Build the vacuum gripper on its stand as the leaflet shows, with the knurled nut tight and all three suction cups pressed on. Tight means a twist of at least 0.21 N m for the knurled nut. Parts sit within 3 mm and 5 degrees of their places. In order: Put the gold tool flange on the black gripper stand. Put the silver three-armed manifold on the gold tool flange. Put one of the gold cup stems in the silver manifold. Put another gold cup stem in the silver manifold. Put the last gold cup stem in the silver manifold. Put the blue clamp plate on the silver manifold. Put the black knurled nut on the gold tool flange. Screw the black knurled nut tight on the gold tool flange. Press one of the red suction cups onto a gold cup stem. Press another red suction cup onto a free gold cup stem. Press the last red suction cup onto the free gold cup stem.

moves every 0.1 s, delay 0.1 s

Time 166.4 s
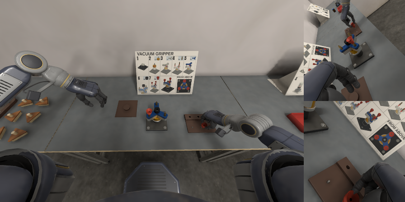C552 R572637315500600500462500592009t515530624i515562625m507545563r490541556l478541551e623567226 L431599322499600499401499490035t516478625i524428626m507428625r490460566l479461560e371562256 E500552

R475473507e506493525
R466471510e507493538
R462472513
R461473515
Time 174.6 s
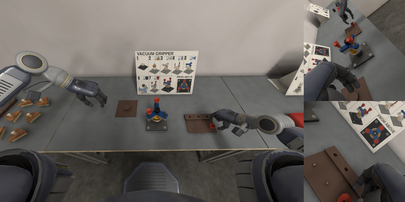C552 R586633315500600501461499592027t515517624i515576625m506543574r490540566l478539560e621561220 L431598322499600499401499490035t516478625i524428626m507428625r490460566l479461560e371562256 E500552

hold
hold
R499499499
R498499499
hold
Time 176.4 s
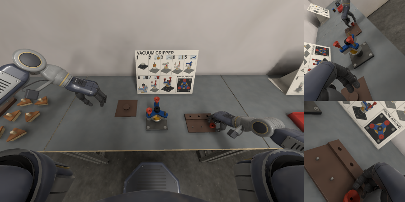C552 R586640315500600501461499592027t515517624i515576625m506543574r490540566l478539560e623556226 L431597322499600499401499490035t516478625i524428626m507428625r490460566l479461560e371561256 E500552

hold
Rt500505500i500495500
hold
Rt500505500
Rt500504500i500496500
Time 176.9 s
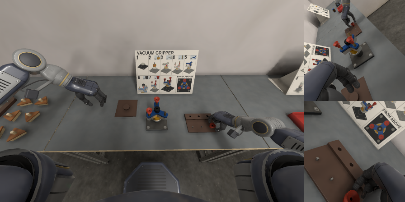C552 R586640315500600501461499592022t515521624i515573625m506543574r490540566l478539560e623556226 L431597322499600499401499490035t516478625i524428626m507428625r490460566l479461560e371561256 E500552

Rt500504500i500496500
Rt500504500i500496500
Rt500504500i500496500
Rt500504500i500496500
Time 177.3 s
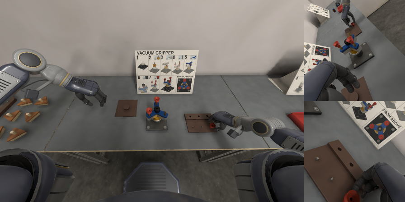C552 R586640315500600501461499592016t515525624i515569625m506543574r490540566l478539560e623556226 L431597322499600499401499490035t516478625i524428626m507428625r490460566l479461560e371561256 E500552

Rt500504500i500496500
Rt500505500i500495500
Rt500503499i500497499
Rt501510497i501490497m500500498r500500498l501500498
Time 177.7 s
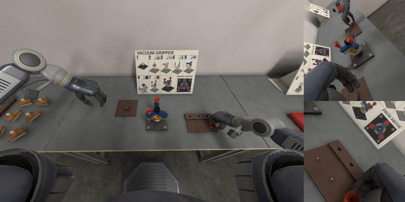C552 R586640315500600501461499592011t515528625i515566626m506543574r490540566l478539560e623556226 L431597322499600499401499490035t516478625i524428626m507428625r490460566l479461560e371561256 E500552

Rt501516495i502484495m500500497r500500497
Rt502518494i503483494l501500497
R500499499i503482494m500500497r500500497l501500497
R500498499t502518494m500500497r500500497
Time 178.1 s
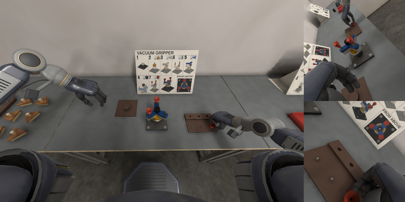C552 R586640315500600501461499592008t515530624i516564625m506544572r490540563l479539558e623556226 L431597322499600499401499490035t516478625i524428626m507428625r490460566l479461560e371561256 E500552

R500497499t501517495m500500497l501500498
R500495499m500500497r500500497l500500498
R500494499
R500493499m500500497r500501497l500500498
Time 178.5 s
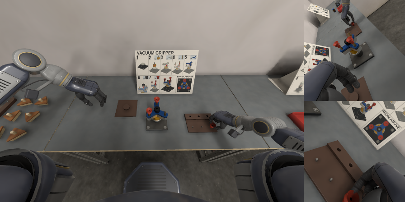C552 R586639315500600501461499592008t515530624i516563625m506544568r490540560l479539555e622555225 L431597322499600499401499490035t516478625i524428626m507428625r490460566l479461560e371561256 E500552

R500493499
R500494500t502517495m500500497l500501498
R500496499
R500498499m500501498r499501499
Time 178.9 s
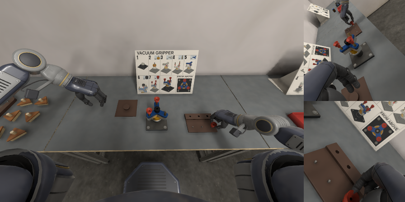C552 R586636315500600501461499592008t515530624i516563625m506544565r490541558l479539553e622554225 L431597322499600499401499490035t516478625i524428626m507428625r490460566l479461560e371561256 E500552

hold
Rm500501499l500501499
Rr500501499
R494494499
R484484500
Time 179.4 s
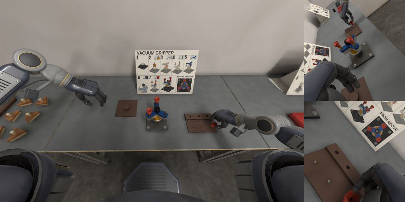C552 R586636315500600501461499592009t515531624i516563625m506545563r490542557l478541551e622554225 L431597322499600499401499490035t516478625i524428626m507428625r490460566l479461560e371561256 E500552

R472476501
R462471502e501475520
R456470503
R453472504
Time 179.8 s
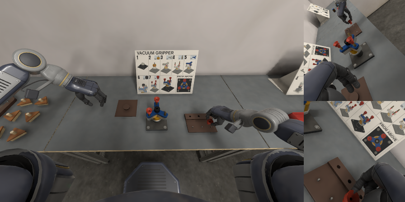C552 R575626316500600501461499592009t515531624i516563625m506545563r490542556l478541551e622546230 L431597322499600499401499490035t516478625i524428626m507428625r490460566l479461560e371561256 E500552

R451474503
R450475503e504507545
R450476503e501507553
R450477503501501500500e495507562
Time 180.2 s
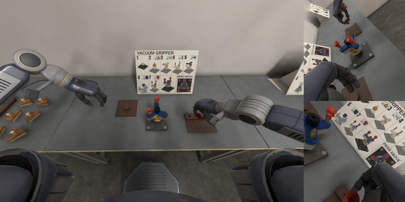C552 R554615318501600501461499592009t515531624i516563625m506545563r490542556l478541551e624544246 L431597322499600499401499490035t516478625i524428626m507428625r490460566l479461560e371561256 E500552

R450478503e488508569
R449479503e479514575
R451483503e471518574
R454491502e464510565
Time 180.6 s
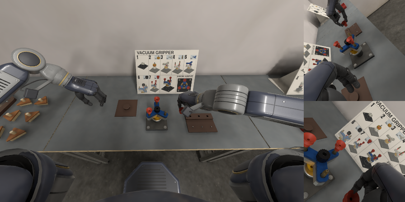C552 R531605319501600502462499592008t515531624i516563625m506545563r490542556l478541551e618547276 L431597322499600499401499490035t516478625i524428626m507428625r490460566l479461560e371561256 E500552

R463498501e467500547
R477505500e477499527
R489507499
R497504499t503517495r500501499l500501500
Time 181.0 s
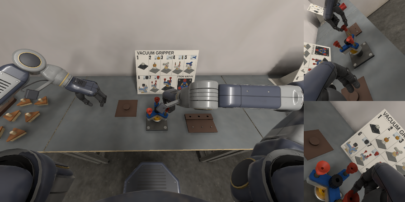C552 R516603320501600502462499592008t515531624i516563625m506545563r490542556l478541551e605549296 L432597321500600499401499490035t516478625i524428626m507428625r490460566l479461560e371561255 E500552

R500501499
hold
hold
hold
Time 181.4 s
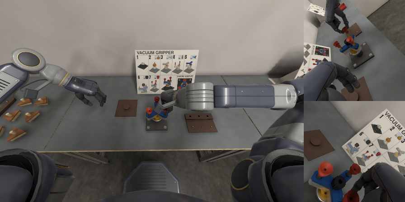C552 R514604320501600502462499592008t516531624i516563625m506545563r490543556l478542551e603550298 L431597321499600499401499490035t516478625i524428626m507428625r490460566l479461560e371561256 E500552

hold
R502499499
hold
hold
hold
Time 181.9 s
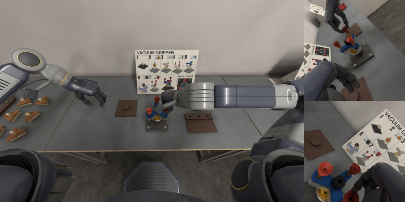C552 R515604320501600502462499592008t516531624i516563625m506545563r490543556l478542551e603550298 L431597321499600499401499490035t516478625i524428626m507428625r490460566l479461560e371561256 E500552

R501501497502500500500
R502501495503500500500
R502501496503500500500
R502502498
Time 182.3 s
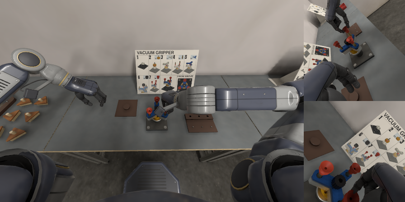C552 R515605319501600505462496592008t516531624i516563625m506545563r490543556l478542551e604550297 L431597321499600499401499490035t516478625i524428626m507428625r490460566l479461560e371561256 E500552

R501504499
R501505499
R500505499
R500506499
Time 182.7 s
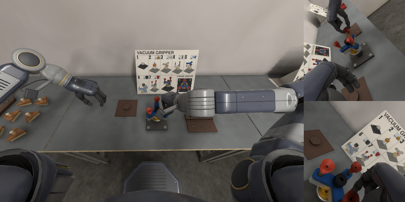C552 R515606319501600506462495592008t516531624i516563625m506545563r490543556l478542551e604551298 L431597321499600499401499490035t516478625i524428626m507428625r490460566l479461560e371561256 E500552

R501509499
R501511499
Rt500512497i501489497r500500501
Rt499507498i500496499m500500502r500499502l501499501
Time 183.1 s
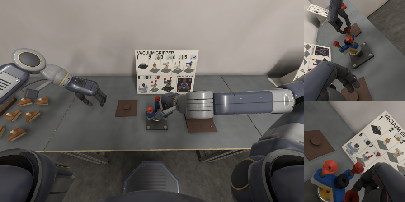C552 R514607320500600506461494592009t516529624i516562624m506545563r490543556l478542551e603552299 L431597322499600499401499490035t516478625i524428626m507428625r490460566l479461560e371561257 E500552

Ri500495499m500499503r500499503l501499503
Rt500504499m500499504r500499503
Rr500499503l501499503
R502499499m500500503
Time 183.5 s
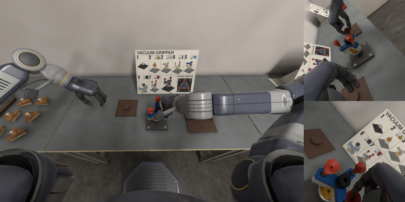C552 R515609319501600506462495592005t515532623i516561624m507544566r490542559l478541553e603552298 L431597322500600499401499490035t516478625i524428626m507428625r490460566l479461560e371561256 E500552

R502497500
R502496500t500505499i501494499
R502495499t500506499i501492498
R502496498t500508498i501490497m500500499
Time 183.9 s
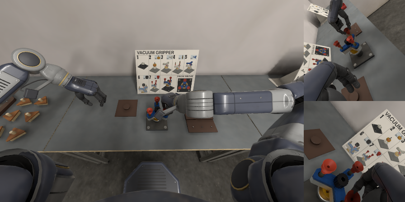C552 R515607319501600505462495592007t516531624i515564625m507544568r490541560l479540555e604552298 L431597321500600499401499490035t516478625i524428626m507428625r490460566l479461560e371561256 E500552

Rt500510497i501488496r500500499l500500499
hold
Rt500512496i502486496m500500498r500501498l500501498
Rt501513496
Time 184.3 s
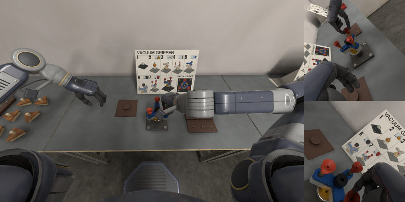C552 R515607319501600505462495592008t515531624i515564625m507544567r490542559l479540554e604552298 L431597321500600499401499490035t516478625i524428626m507428625r490460566l479461560e371561255 E500552

R501496498t501514496i503484495m500501498r499501498
R501494498t501515496i503483495m500501498l500501499
R502494498t501516495i503482494r500500498e501493498
R501495499
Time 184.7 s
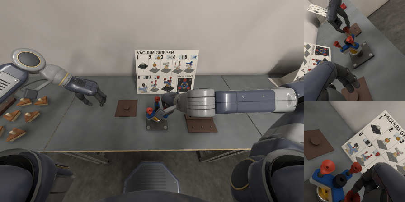C552 R515606319501600505462495592008t515531624i516563625m507545565r490542558l478541552e603551298 L431597321499600499401499490035t516478625i524428626m507428625r490460566l479461560e371561256 E500552

hold
Rt502517494m500500499r500501499l500500499
hold
hold
R500500500500500498500
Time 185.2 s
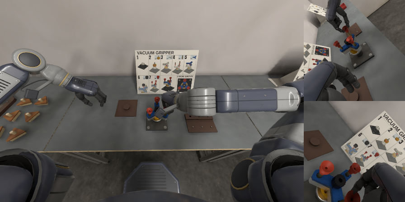C552 R515605319501600505462495592008t515531624i516563625m507545564r490543556l478542551e604550297 L431597321499600499401499490035t516478625i524428626m507428625r490460566l479461560e371561256 E500552

R498501501500500496500
hold
R500501500
R501502499
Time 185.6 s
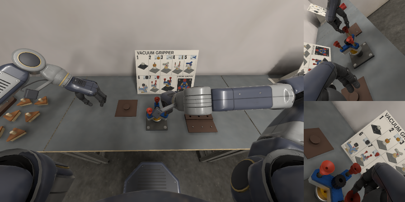C552 R515605319505600505462497592008t515531624i516563625m507545563r490543556l478542551e601548300 L431597321499600499401499490035t516478625i524428626m507428625r490460566l479461560e371561256 E500552

hold
R501503498
R501505498
R501506499
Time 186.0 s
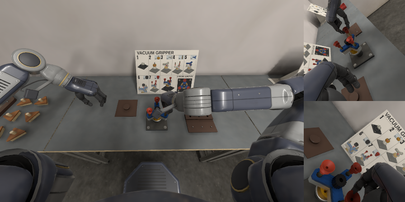C552 R515606320504600505462497592008t515531624i516563625m507545563r490543556l478542551e601549300 L431597321499600499401499490035t516478625i524428626m507428625r490460566l479461560e371561256 E500552

R501509499
R502512499
R503515499
Rt501514496i502487496
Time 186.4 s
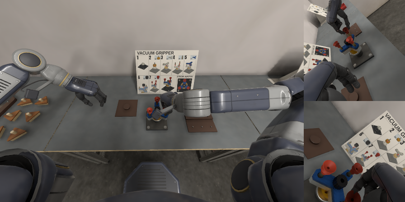C552 R514607320504600506461496592008t515531623i516563625m507545563r490543556l478542551e601550301 L431597322499600499401499490035t516478625i524428626m507428625r490460566l479461560e371561257 E500552

Rt502513497i502490497
R502507499t501511498i501491498m500500501r500499501l501500501
hold
Rt501507499i500495499m500499502r500499502l501499502
R502503499m500499503r500499503l501499502
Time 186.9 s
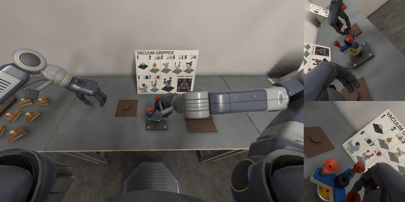C552 R514609320504600506461496592009t514530624i516563625m507545564r490542557l478542552e601551301 L431597322500600499401499490035t516478625i524428626m507428625r490460566l479461560e371561257 E500552

R502500499
R502498500i501494499m500500503r500499502l500499502
R502497499t501508498i501492498
R502497498t500509498i501490498
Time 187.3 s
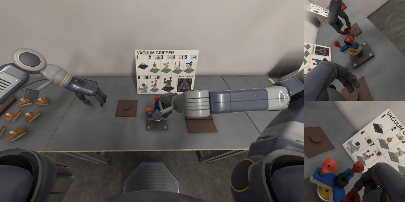C552 R515608320504600505461497592009t515530624i515564625m507544567r490541560l479540554e601550300 L431597322500600499401499490035t516478625i524428626m507428625r490460566l479461560e371561256 E500552

Rt500510497i501489497m500500499r500501499l500501499
R501499499t500511497i502488496
Rt500512497i502487496
Rt500513496i502486495m500501498r499500499l501500499
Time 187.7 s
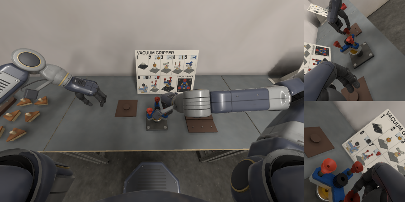C552 R515608320504600505462497592008t515530624i515563625m507544567r490542559l478541554e601550300 L431597321500600499401499490035t516478625i524428626m507428625r490460566l479461560e371561256 E500552

R501497499t500515496i502485496r499500498
R501495499t501516495i503484495l500500499
R501495499e500493499
R501496499t501517495i503483494m500500498r500501498l500501499e500494499
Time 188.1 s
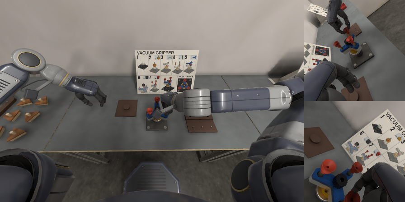C552 R515607320504600505462497592008t515530624i515563625m507545565r490542558l479541553e601550300 L431597321499600499401499490035t516478625i524428626m507428625r490460566l479461560e371561256 E500552

R501497499
hold
hold
R500500499
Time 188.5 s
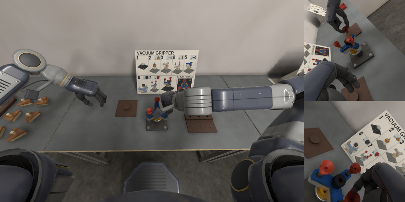C552 R515606320505600505462497592008t514531624i516563625m507545563r490543556l478542552e601549299 L431597321499600499401499490035t516478625i524428626m507428625r490460566l479461560e371561256 E500552

hold
R501501499500500502500
R501501499500499505500
R501501499
R501501499
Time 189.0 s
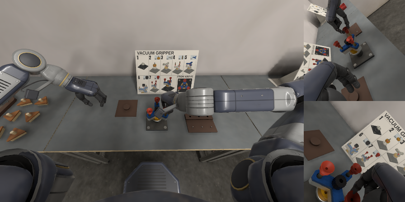C552 R515606320500600505461495592008t514531624i516563625m507545563r490543556l478542552e603550298 L431597321499600499401499490035t516478625i524428626m507428625r490460566l479461560e371561256 E500552

R501503499t503517494l500500499
R501504498
R501506498
R501508499
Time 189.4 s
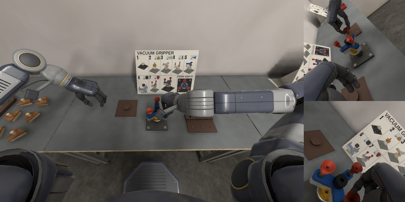C552 R515608320500600505461495592008t515531624i516563625m507545563r490543556l478542551e604552297 L431597321499600499401499490035t516478625i524428626m507428625r490460566l479461560e371561256 E500552

R501509499
R501509499499500500500
R501510499
Rt503517496i502485495
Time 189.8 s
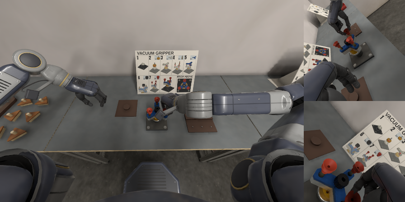C552 R514609320499600506461494592008t514530623i516562625m507545563r490543556l478542551e604553298 L431598322499600499401499490035t516478625i524428626m507428625r490460566l479461560e371561256 E500552

R502509499t502511498i501491498
Rt502506499i500495499m499500502r500500502l501499502
R502508498m499499503r500499503l501499503
R502504498m500499504r500499504l501499503
